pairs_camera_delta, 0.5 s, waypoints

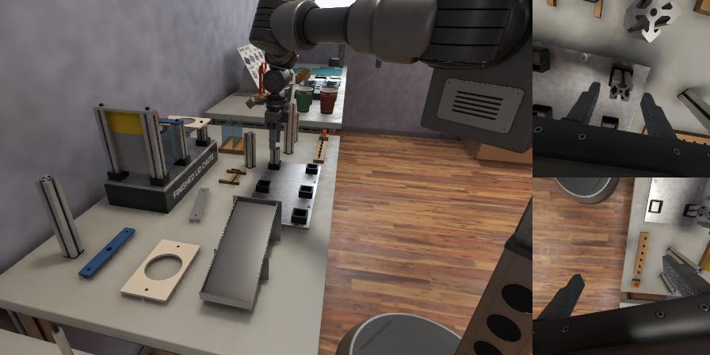R 294 -358 976, 0 88 47, -100 4 -8, 110. L 29 -121 1063, -1 88 48, 25 -46 85, 58. Base. Camera 1301, 1 -88 -47

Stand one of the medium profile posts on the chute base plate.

R: position x=+0 y=+0 z=+0 | L: position x=-55 y=-47 z=-8 rotation rx=-0.5 ry=+18.7 rz=+9.8 grip=+1
